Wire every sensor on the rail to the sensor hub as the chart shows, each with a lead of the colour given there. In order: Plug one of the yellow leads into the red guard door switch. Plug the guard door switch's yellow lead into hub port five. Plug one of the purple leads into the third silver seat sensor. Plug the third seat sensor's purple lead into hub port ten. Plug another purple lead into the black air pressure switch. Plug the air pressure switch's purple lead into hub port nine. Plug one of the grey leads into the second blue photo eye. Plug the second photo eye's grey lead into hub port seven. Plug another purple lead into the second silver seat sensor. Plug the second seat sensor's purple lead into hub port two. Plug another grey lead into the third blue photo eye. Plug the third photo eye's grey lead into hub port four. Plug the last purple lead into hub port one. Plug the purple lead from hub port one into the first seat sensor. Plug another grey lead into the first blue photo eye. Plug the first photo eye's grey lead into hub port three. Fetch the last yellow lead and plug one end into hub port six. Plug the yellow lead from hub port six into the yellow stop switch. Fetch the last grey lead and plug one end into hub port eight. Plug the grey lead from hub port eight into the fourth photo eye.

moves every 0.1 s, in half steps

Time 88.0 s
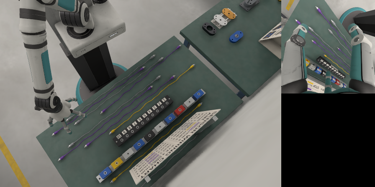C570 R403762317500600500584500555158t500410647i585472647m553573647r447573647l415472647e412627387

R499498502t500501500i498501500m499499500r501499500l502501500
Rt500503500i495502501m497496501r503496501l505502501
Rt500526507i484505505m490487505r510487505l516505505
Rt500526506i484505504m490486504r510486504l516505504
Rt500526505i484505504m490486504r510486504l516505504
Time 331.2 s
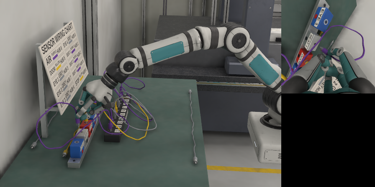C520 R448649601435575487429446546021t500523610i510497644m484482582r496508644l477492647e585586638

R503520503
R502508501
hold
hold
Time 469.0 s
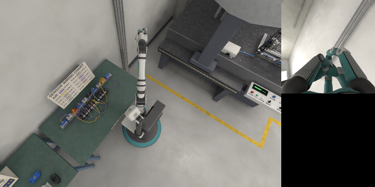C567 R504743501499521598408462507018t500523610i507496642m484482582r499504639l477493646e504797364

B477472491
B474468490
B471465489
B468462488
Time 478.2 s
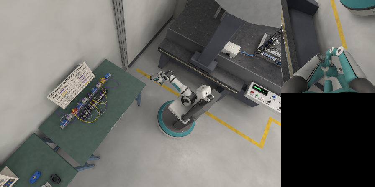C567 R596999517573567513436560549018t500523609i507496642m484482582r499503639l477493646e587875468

B542476519
B545475521
B548473522
B551472523
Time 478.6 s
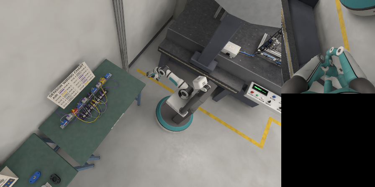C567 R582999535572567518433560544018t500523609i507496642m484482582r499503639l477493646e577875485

B553471524
B554470525
B555469525
B555469525
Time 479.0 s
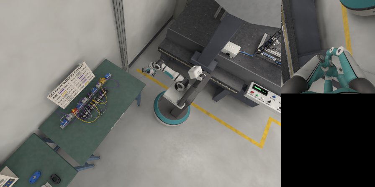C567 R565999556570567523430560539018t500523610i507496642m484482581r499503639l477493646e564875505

B555469525
B555469525
B554470525
B552471524
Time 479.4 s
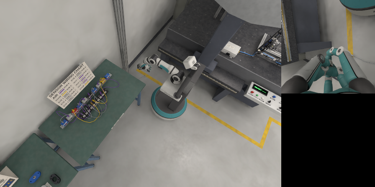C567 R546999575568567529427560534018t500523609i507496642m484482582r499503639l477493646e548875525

B550472522
B547474521
B544475521
B541477519
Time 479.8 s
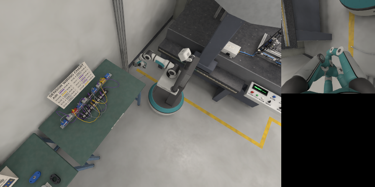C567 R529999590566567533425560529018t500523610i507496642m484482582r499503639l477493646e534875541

B537479517
B533481515
B529484513
B524487511
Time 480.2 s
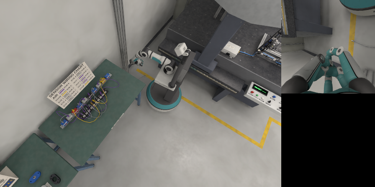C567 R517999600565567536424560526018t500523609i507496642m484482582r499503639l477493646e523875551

B518489509
B513492506
B508495504
hold
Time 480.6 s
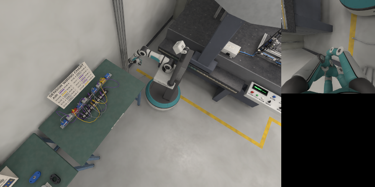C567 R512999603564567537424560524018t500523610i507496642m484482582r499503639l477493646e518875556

hold
hold
R500500500
R500506500e500510500
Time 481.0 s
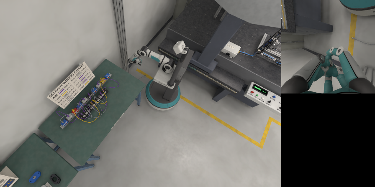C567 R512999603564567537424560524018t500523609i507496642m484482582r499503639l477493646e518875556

R501512502
R503518500e500522500
R501524502e500528500
R502532499e500536500
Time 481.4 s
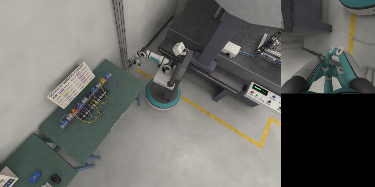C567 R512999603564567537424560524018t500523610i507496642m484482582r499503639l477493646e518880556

R500536500e500540500
R502544499e500548500
R501550502e500554503
R503552500e498554501
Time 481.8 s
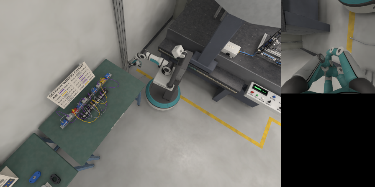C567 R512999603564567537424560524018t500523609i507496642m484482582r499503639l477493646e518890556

R500542500e500544500
R500538500e500542500
R502538499e500542500
R503544500e500546500
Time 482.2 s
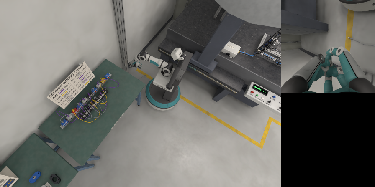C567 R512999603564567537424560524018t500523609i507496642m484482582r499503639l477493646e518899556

R501544502e500546500
R500540500e500542500
R502532499e500536500
R502534499e500538500
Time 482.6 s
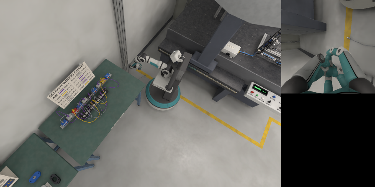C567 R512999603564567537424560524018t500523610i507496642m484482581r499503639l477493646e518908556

R501542502e500544500
R500538500e500542500
R502538499e500542500
R502538499e500542500
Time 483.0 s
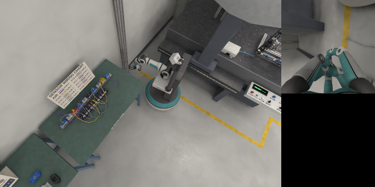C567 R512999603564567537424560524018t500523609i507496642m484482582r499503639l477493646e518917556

R501542502e500544500
R501536502e500540500
R500538500e500542500
R500542500e500546500
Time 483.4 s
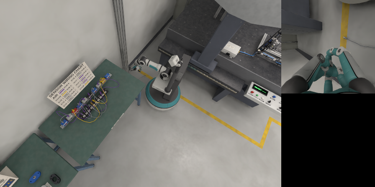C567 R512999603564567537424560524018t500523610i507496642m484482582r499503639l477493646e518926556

R500544500e500548500
R502544499e500546500
R502542499e500546500
R501542502e500546500
